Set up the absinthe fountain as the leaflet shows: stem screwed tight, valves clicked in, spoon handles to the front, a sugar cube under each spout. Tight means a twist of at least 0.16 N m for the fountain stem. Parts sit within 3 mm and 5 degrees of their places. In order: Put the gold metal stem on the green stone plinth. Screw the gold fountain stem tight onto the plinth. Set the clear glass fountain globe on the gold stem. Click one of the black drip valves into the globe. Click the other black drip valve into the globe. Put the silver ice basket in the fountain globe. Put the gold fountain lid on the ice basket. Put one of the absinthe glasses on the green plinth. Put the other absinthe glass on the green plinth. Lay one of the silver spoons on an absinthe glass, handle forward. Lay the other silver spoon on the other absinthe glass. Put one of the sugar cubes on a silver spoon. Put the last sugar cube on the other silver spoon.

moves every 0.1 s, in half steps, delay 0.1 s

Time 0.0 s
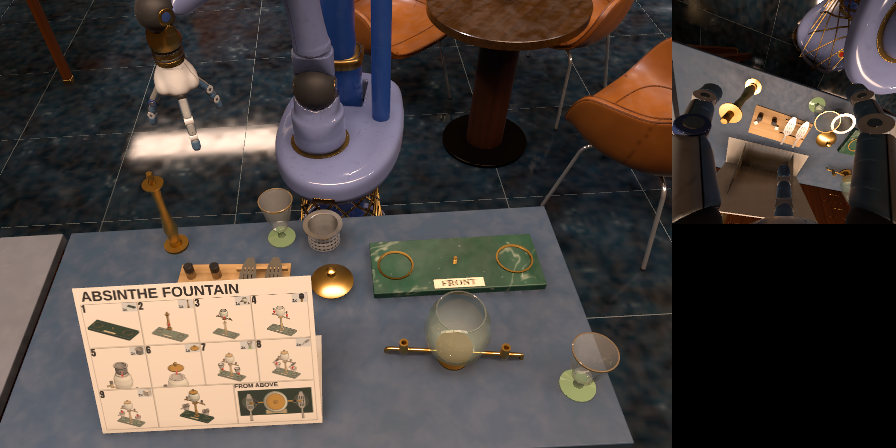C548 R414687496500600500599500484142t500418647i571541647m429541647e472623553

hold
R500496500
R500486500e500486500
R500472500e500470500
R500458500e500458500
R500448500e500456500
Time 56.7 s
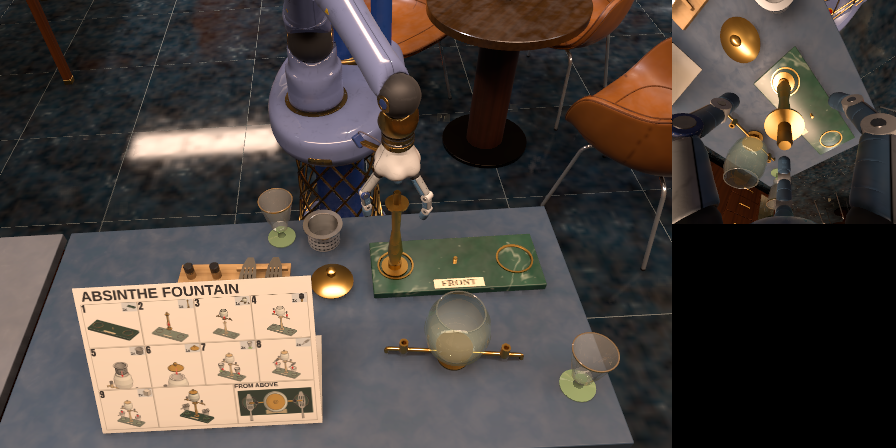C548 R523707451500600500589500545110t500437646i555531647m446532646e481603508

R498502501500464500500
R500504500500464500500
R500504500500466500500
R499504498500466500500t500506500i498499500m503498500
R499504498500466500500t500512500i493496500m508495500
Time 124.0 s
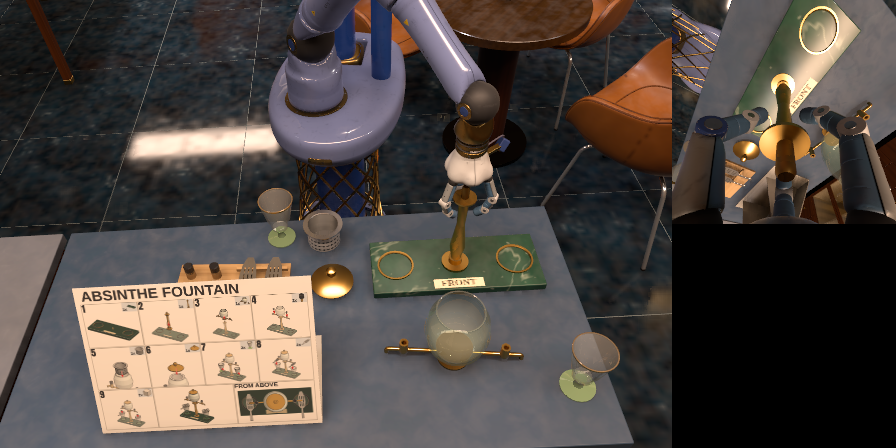C548 R558715454501600498511498401052t500465646i529517646m471517646e511611508

hold
hold
hold
R500498500t500496500i503502500m497502500
R500490500t500491500i508505500m492505500
R500480500t500486500i512507500m488507500
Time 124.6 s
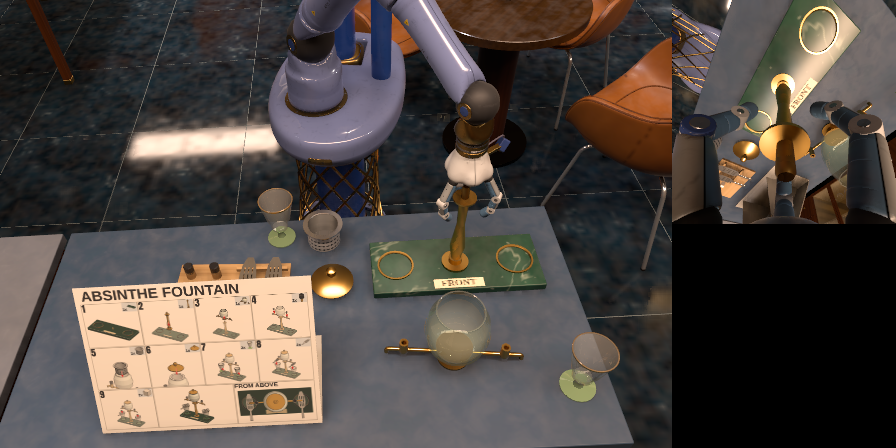C548 R558715454501600498511498401070t500457646i537521646m463521646e511611508

R499470498t500483500i515509500m485509500
R497460499503500501500t500482500i516509500m484509500
R498448501t500483500i516509500m484509500
R498440501t500482500i516509500m484509500
R498438501t500485501i514508500m486508500
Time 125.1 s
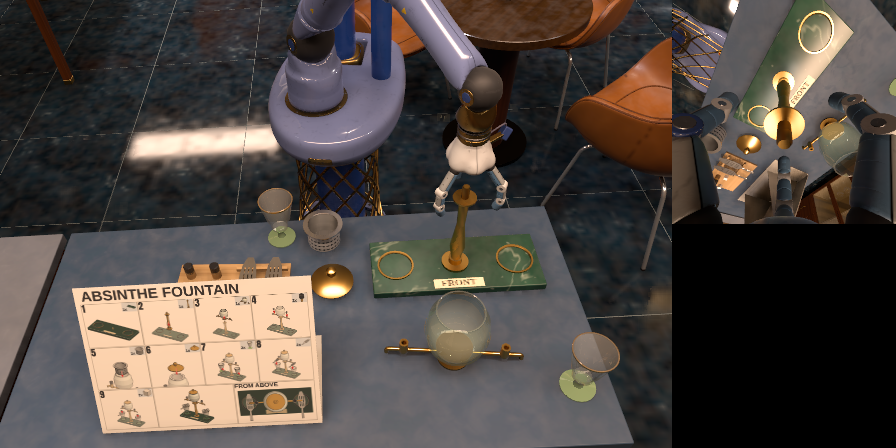C548 R557704454500600499511499401122t500431646i560534647m441534647e509607511

R497438497t500492501
R489446493503500501500t500496500
R481458487
R466476480
R455488473
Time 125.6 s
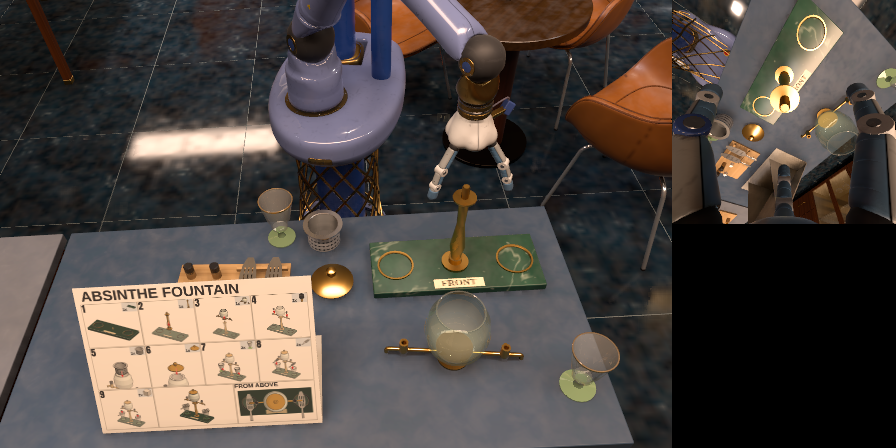C548 R554690452500600500511500401142t500418647i571541647m429541647e505605513

R449496468
R447498467
R445498468
R445498468
R445498468
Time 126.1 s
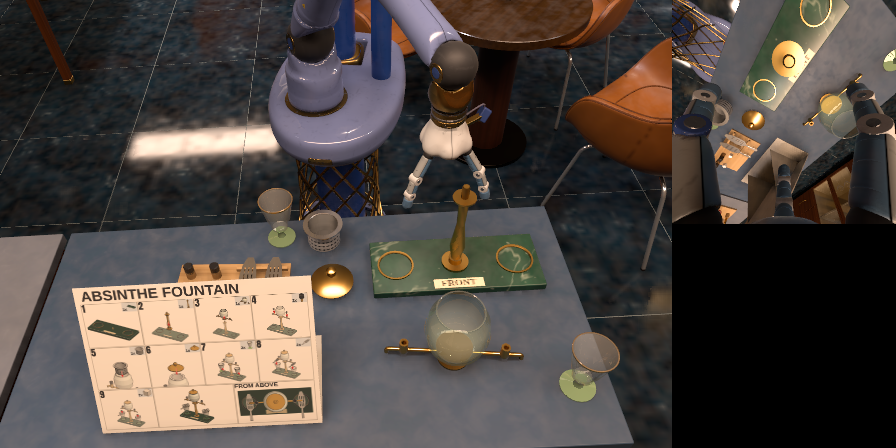C548 R540689444500600500511500401142t500417647i571541647m429541647e500605511

R447498467
R454498471
R465498476
R475498481
R482500489
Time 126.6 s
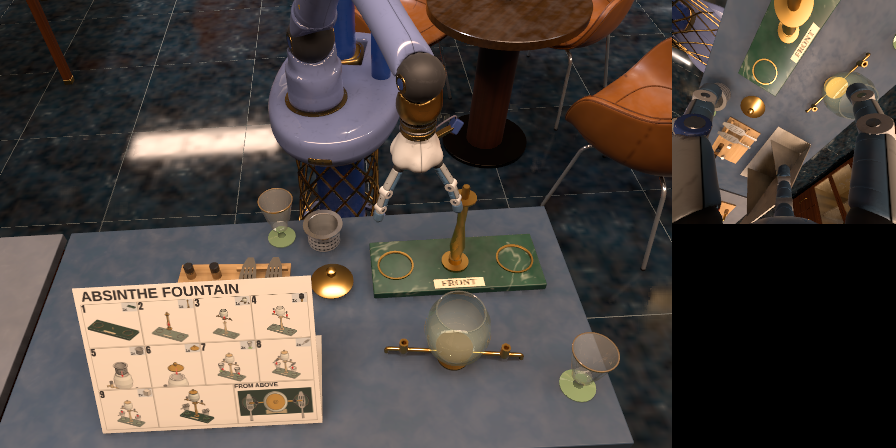C548 R529689436500600500511500401142t500417647i571541647m429541647e496606507

R490500495
hold
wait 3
R500500500
R500502500
hold
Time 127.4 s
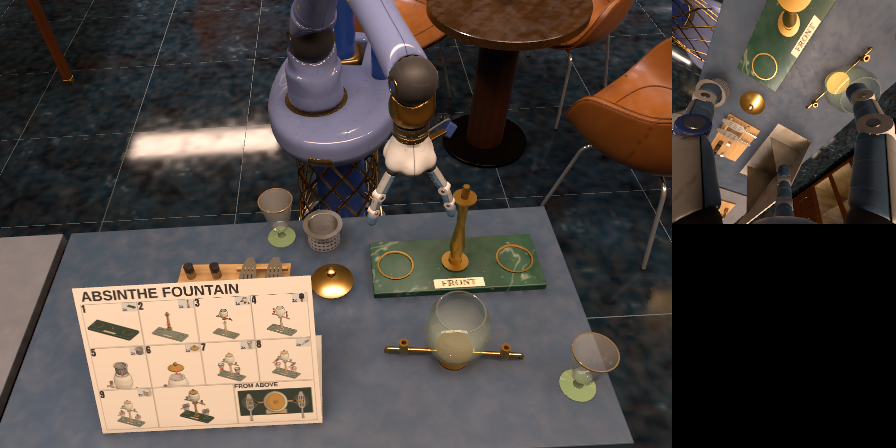C548 R527689435500600500511500401142t500417647i571541647m429541647e496606507

hold
hold
B500502500
B500509500
B499517500
B498525500
